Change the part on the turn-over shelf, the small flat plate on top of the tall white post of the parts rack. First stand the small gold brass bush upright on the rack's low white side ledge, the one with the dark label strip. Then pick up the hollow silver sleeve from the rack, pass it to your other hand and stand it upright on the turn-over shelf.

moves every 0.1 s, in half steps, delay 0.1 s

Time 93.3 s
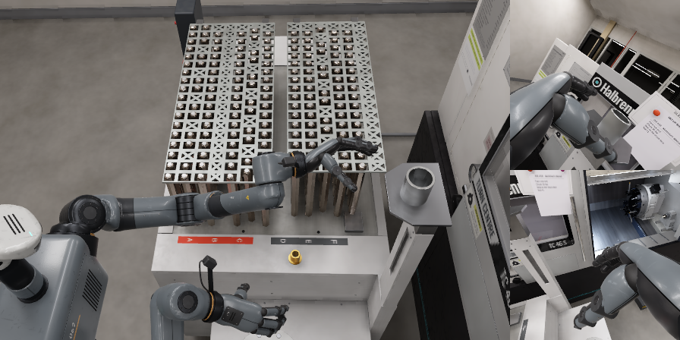C555 R493775353537577552581500441088t517494624i528598625m506599625r483599621e439788267 L552741422588521456453520414096t517510623i529399625m506396625r482396621e439803431

hold
hold
L496498499
hold
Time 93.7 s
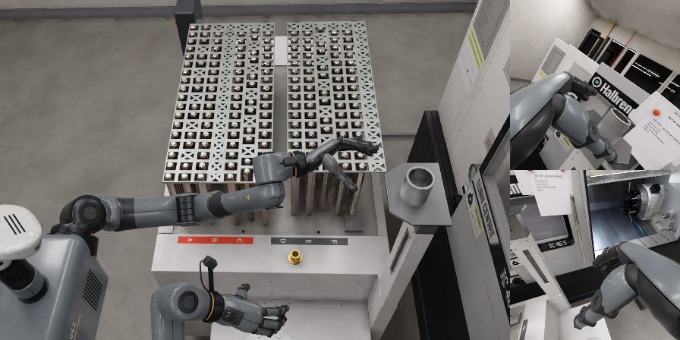C555 R493775353537577552581500441088t517494624i528598625m506599625r483599621e439788267 L552741422587521456452520414096t517510623i529399625m506396625r482396621e439803431

hold
hold
hold
hold
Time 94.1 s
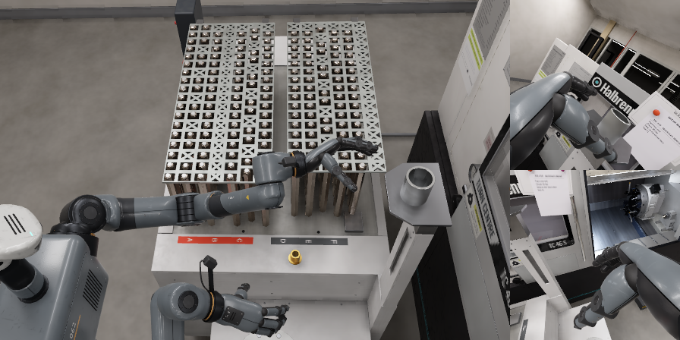C555 R493775353537577552581500441088t517494624i528598625m506599625r483599621e439788267 L552741422588521456452520414096t517510623i529399625m506396625r482396621e439803431

hold
hold
hold
hold
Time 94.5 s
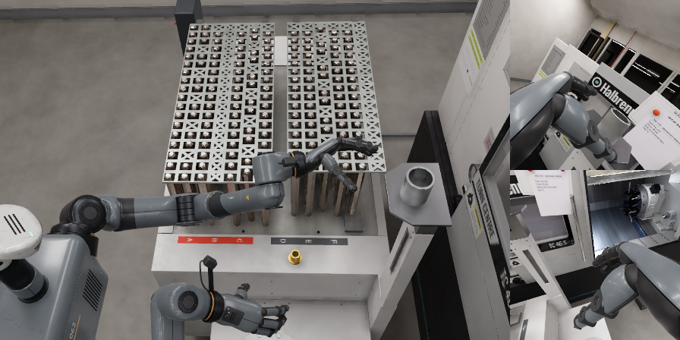C555 R493775353537577552581500441088t517494624i528598625m506599625r483599621e439788267 L552741422588521456452520414096t517510623i529399625m506396625r482396621e439803431

done
